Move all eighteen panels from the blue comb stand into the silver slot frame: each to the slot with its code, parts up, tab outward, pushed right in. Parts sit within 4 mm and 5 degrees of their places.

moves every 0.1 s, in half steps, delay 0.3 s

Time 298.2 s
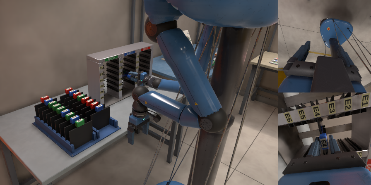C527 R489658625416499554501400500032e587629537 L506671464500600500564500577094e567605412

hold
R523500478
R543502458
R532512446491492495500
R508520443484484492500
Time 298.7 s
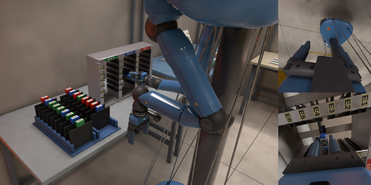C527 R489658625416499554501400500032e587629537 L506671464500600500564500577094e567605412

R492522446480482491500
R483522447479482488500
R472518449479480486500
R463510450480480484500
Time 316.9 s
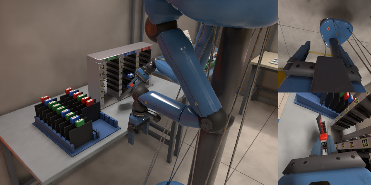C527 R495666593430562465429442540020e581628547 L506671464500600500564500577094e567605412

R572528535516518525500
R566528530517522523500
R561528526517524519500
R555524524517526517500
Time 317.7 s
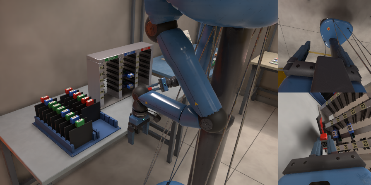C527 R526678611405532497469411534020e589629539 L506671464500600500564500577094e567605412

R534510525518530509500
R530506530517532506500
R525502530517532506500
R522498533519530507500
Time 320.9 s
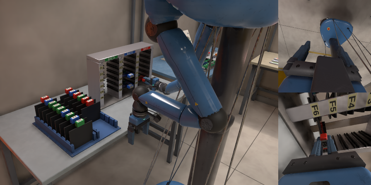C527 R517679657429500570500400500020e579625561 L506671464500600500564500577094e567605412

hold
R525500479
R540500455498498499500
R516498427491488497500
R478492407482478491500
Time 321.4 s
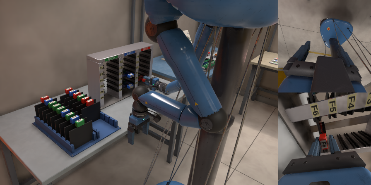C527 R517679657429500570500400500031e579625561 L506671464500600500564500577094e567605412

R458492400477476487500
R449490405478478485500
R442492413478478485500
R434494417475476487500
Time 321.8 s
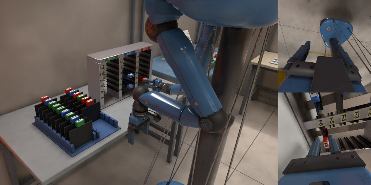C527 R518678640422510561495401509031e586629543 L506671464500600500564500577094e567605412

R425498420473476486500
R420502420474478484500
R420504420476480485500
R419504419476482485500
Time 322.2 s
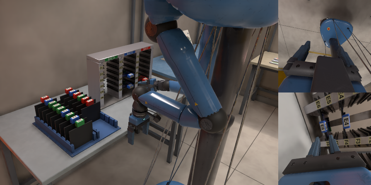C527 R507677622416527547482404523031e591629531 L506671463500600500564500577094e567605412

R419502419476482483500
R420498420476484483500
R426496418475486480500
R431490413475488480500
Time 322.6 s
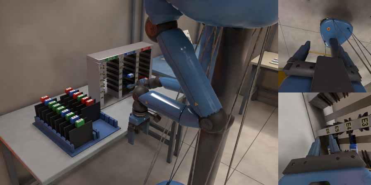C527 R487677602415546525465414538031e592629532 L506671464500600500564500577094e567605412

R439486410477492481500
R442482407478492479500
R449478405478492479500
R457476401478494477500
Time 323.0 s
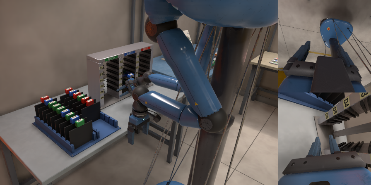C527 R473676586420559510451426546031e586629537 L506671464500600500564500577094e567605412

R462476399480496478500
R467476399483498477500
R472476396483498477500
R474476397483500477500
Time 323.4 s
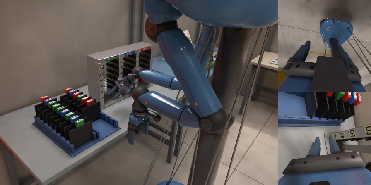C527 R461671562432573495437445555031e578629539 L506671464500600500564500577094e567605412

R474478397485502477500
R474478395485502476500
R476476396485502477500
R476474396485502477500
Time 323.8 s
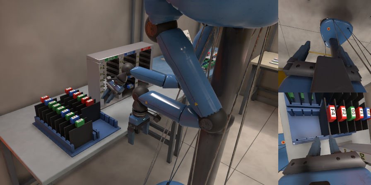C527 R456667542444582487430462560031e567627538 L506671464500600500564500577094e567605412

R478474396483500477500
R479472401483500477500
R484476420487500483500
R491480442491500488500
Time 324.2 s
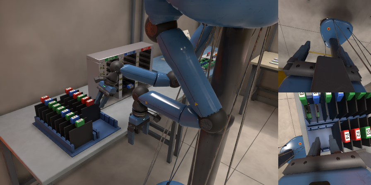C527 R450661516461589478426484565031e553622534 L506671464500600500564500577094e567605412

R496488469494498494500
hold
hold
R501500503500500500500
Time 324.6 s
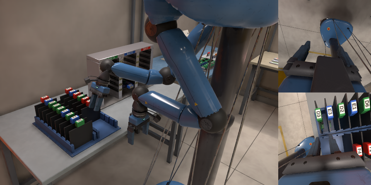C527 R447656500472591470425499566031e542616528 L506671463500600500564500577094e567605412

hold
B500507500
B499518500
B499528500
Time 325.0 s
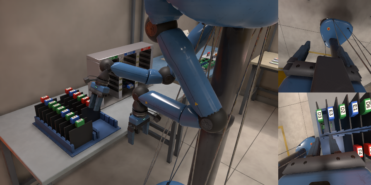C527 R447656500473591469424500566031e541616528 L506671464500600500564500577094e567605412

B499535500
B499539499
B498537499
B499529500
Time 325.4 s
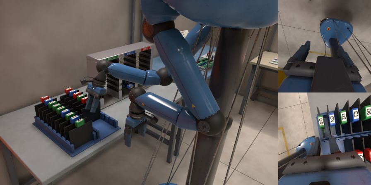C527 R442656494473591469424500566031e537616523 L501671457500600499564501577094e563605407

B499519500
B500508500
hold
hold
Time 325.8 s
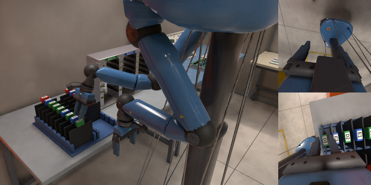C527 R432656481473592470425500566031e527616510 L491671445500600500564500576094e553605394

hold
hold
hold
R499510496
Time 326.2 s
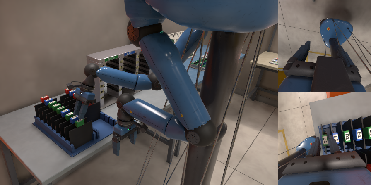C527 R432656481473591469425500566031e526616509 L491671445500600500564500576094e552605393

R503522497
R504534499
R502540501
R500534500
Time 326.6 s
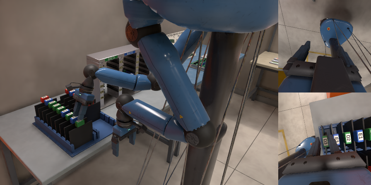C527 R432657480473591470424500566031e526616509 L491671444500600500564500576094e551605393

R501522498500500500469
R501512498
hold
hold
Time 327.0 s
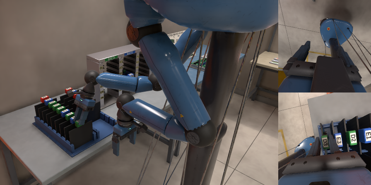C527 R432665480473591469424500566031e527616509 L491671444500600500564500576094e552605393

hold
hold
hold
hold
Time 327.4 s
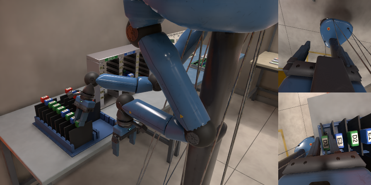C527 R432666480473591469424500566031e527616509 L491671444500600500564500576094e551605393

hold
R500474500
R500444500
R500416500
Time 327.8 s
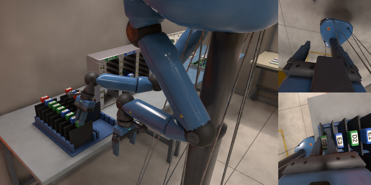C527 R432666480473591469424500566020e527616509 L491671444500600500564500576094e551605393

R504406501
R525428507505496510500
R552456515509494522500
R574468525509492529500
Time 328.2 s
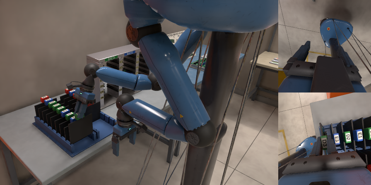C527 R433652480473591469425500566020e526616509 L491671444500600500564500576094e552605393

R583466536509490533500
R581470546509490533500
R576478555511490534500
R565486562514492533500
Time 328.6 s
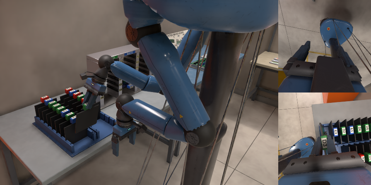C527 R444642484459587473423482561020e538622510 L491671444500600500564500576094e552605393

R555492567516494533500
R546498572516496531500
R541502574519500530500
R534506576521502531500
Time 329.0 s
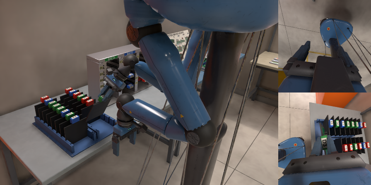C527 R460638497439576477427458553020e564629515 L491671444500600500564500576094e552605393

R528508576521504531500
R526510575521504529500
R525510573521504529500
R526510569523506530500
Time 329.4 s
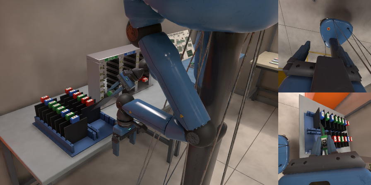C527 R468638512424564485438437546020e587629514 L491671444500600500564500576094e552605393

R528508570524506528500
R530508570523508525500
R530510570523512525500
R529514568522512523500
